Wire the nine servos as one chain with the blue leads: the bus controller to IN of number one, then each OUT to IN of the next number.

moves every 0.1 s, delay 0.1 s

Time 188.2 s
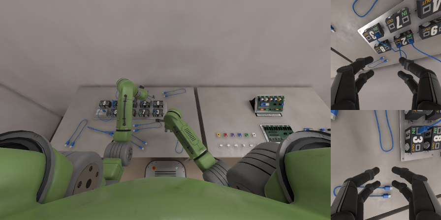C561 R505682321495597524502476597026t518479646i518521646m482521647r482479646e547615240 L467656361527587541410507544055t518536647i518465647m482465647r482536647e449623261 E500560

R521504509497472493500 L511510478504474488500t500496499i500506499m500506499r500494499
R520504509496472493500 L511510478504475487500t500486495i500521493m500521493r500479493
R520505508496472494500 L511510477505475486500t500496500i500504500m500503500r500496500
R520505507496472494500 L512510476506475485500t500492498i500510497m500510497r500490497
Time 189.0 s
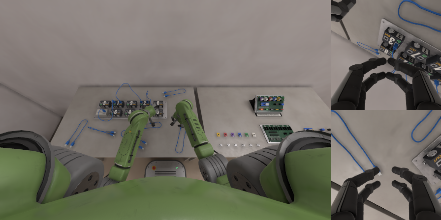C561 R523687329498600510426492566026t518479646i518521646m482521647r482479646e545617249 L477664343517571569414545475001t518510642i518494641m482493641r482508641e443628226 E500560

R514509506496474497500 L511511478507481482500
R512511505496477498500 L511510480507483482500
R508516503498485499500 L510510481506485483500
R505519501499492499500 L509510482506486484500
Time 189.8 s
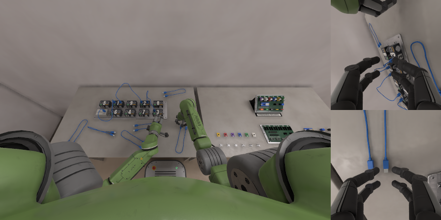C561 R531697332500600501404500527026t518479646i518521646m482521647r482479646e544621256 L485673326510550586465583456027t518521647i518479647m482478647r482521647e425629219 E500560

L502502495502497495500
L502501496
hold
hold
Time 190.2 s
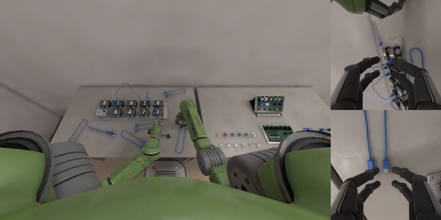C561 R531697332500600502404500527026t518479646i518521646m482521647r482479646e544621256 L487674324509546588475587457027t518521647i518479647m482478647r482521647e423629221 E500560

hold
L500500499
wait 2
L500500499
hold
L500500500
hold
R500501500
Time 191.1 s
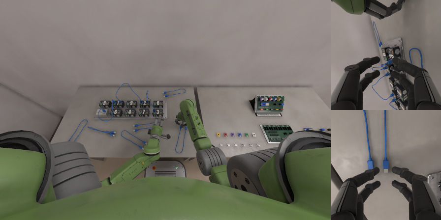C561 R531697332500600502404500527026t518479646i518521646m482521647r482479646e544621256 L487674324510547588475587457027t518521647i518479647m482478647r482521647e423630221 E500560

R500505500501500500500
R501510501
R501514501
R500514500
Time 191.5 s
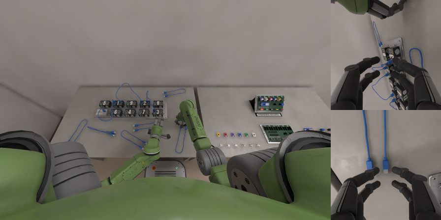C561 R531699332500600502404500527026t518479646i518521646m482521647r482479646e544622256 L487674324510547588475587457027t518521647i518479647m482478647r482521647e423630221 E500560

R500510499
R500506499
R500503499
hold
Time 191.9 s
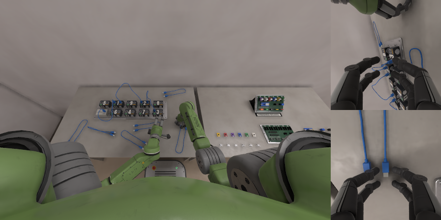C561 R531704332500600502404500527026t518479646i518521646m482521647r482479646e544623257 L487674324510547588475587457027t518521647i518479647m482478647r482521647e423630220 E500560

Rt500502500i500498500m500497500r500502500
Rt500504500i500496500m500495500r500504500
Rt500504500m500495500
Rt500504500i500496500m500495500r500504500
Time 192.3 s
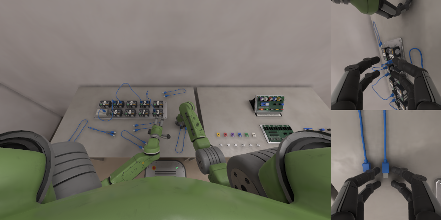C561 R531704332500600502404500527021t518481646i518519646m482518647r482481646e544623257 L487674324510547588475587457027t518521647i518479647m482478647r482521647e423630221 E500560

Rt500504500i500496500m500495500r500504500
Rt500504500i500496500m500495500r500504500
Rt500504500i500496500m500495500r500504500
Rt500505500i500496500m500495500r500504500
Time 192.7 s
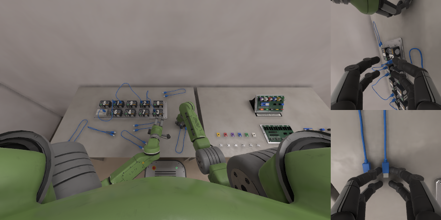C561 R531704332500600502404500527013t518486647i518515646m482513647r482486646e544623257 L487674324510547588475587457027t518521647i518479647m482478647r482521647e423630221 E500560

Rt500499500i500501500m500495500r500504500
Rt500499500m500494500r500504500
Rm500495500r500504501
Rr500504500
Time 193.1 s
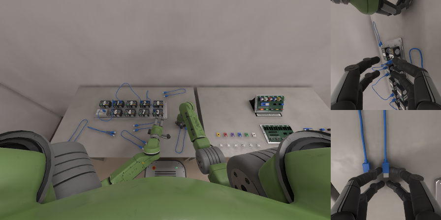C561 R531704332500600502404500527014t518486647i518516647m482507647r482490646e544623257 L487674324510547588475587457027t518521647i518479647m482478647r482521647e423630221 E500560

Rr500505500
Rt500506498i500491497m500490496r500509496
Rt500518491i500474487m500474484r500525485
Rt500529484i500461476m500461470r500537472
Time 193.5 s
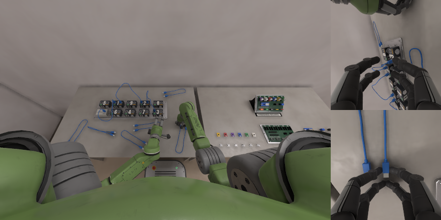C561 R531704332501600502404500527013t518486647i518515646m482506647r482493647e544623257 L487674324510547588475587457027t518521647i518479647m482478647r482521647e423630221 E500560

Rt500530481i500460472m500459466r500540468
Rt500529482i500460473m500460467r500539469
Rr500539470
Rt500528483m500460468
hold
R501498500
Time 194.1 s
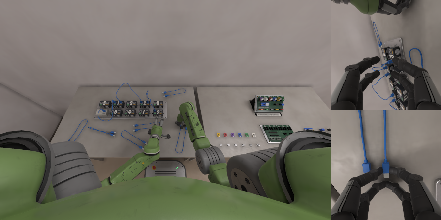C561 R531705332500600502404500527008t518489645i518513645m482504646r482494645e544623257 L487674324510547588475587457027t518521647i518479647m482478647r482521647e423630221 E500560

R501488500
R500478500498501501500
R498476500493504504500
R495478501488507506500
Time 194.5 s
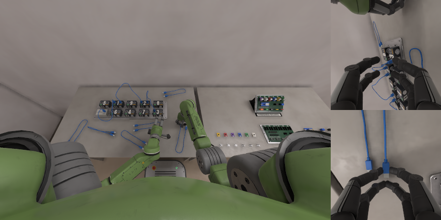C561 R531698332499600500404499528008t518489645i518513645m482504646r482494645e544622257 L487674324510547588475587457027t518521647i518479647m482478647r482521647e423630221 E500560

R490481502485508507500 L500500499
R486485502485507507500
R483488502485507506500
R480489502484508506500 L501500499
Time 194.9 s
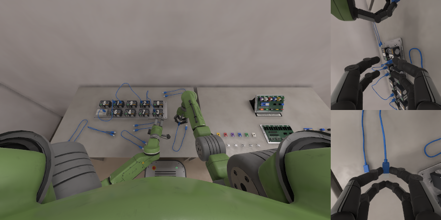C561 R526691333488597481408497539008t518489645i518513645m482504646r482494645e543616268 L487674324509547588475587457027t518521647i518479647m482478647r482521647e423630220 E500560

R479490501484508506500 L507502499
R480492501485507505500e495489532 L514505499e502501505
R483493501488505504500 L521508500
R488495500491504503500 L525509500500499501500
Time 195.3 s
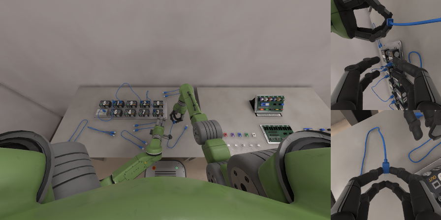C561 R517687333478590461413500549008t518489645i518513645m482504646r482494645e541610282 L491676324510547588475587457027t518521647i518479647m482478647r482521647e424630223 E500560

R494497499e499499509 L522507499e508504512
L516505498
L509503498500500500500
hold
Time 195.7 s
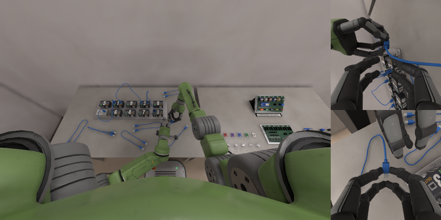C561 R514687333475587457414501552008t518489645i518513645m482504646r482494645e540609287 L499679324508546588474587457027t518521647i518479647m482478647r482521647e428633229 E500560

hold
hold
hold
hold
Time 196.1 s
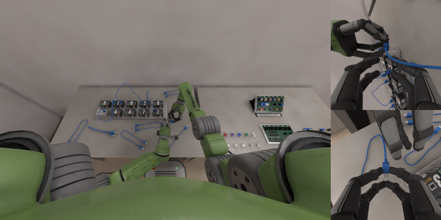C561 R515687333475587457414501552008t518489645i518513645m482504646r482494645e540609287 L499680324509547588475587457027t518521647i518479647m482478647r482521647e429633230 E500560

hold
hold
L506502501
L512506504
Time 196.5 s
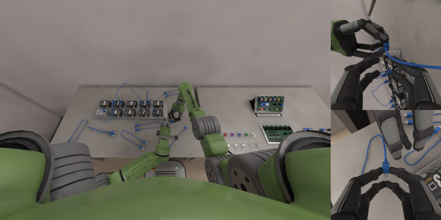C561 R515687333475587457414501552008t518489645i518513645m482504646r482494645e540609287 L499680324509547588475586457027t518521647i518479647m482478647r482521647e429633230 E500560

L514507506
L514506505
L511505503
L508503502
